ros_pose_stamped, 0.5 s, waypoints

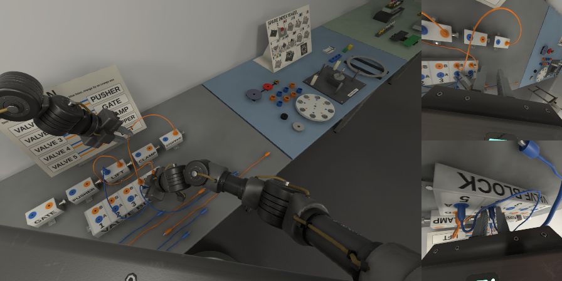R 373 293 59, 5 71 -71, -100 7 0, 18. L 470 344 246, 42 -28 -86, 58 -65 49, 22. Base. Camera 123 11 752, 59 8 -81, 14 -99 0
right_pose: {position: {x: 0.3727, y: 0.2931, z: 0.0586}, orientation: {x: -0.631, y: 0.675, z: 0.260, w: 0.281}}
right_gripper: {position: 0.0181}
left_pose: {position: {x: 0.4704, y: 0.3443, z: 0.2459}, orientation: {x: 0.897, y: 0.357, z: 0.147, w: 0.216}}
left_gripper: {position: 0.0225}
base: {forward: 0.0000, left: 0.0000, turn_left: 0.000}

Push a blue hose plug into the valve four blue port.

right_pose: {position: {x: 0.3720, y: 0.2738, z: 0.0789}, orientation: {x: -0.631, y: 0.675, z: 0.260, w: 0.280}}
right_gripper: {position: 0.0223}
left_pose: {position: {x: 0.4705, y: 0.3440, z: 0.2461}, orientation: {x: 0.897, y: 0.357, z: 0.147, w: 0.216}}
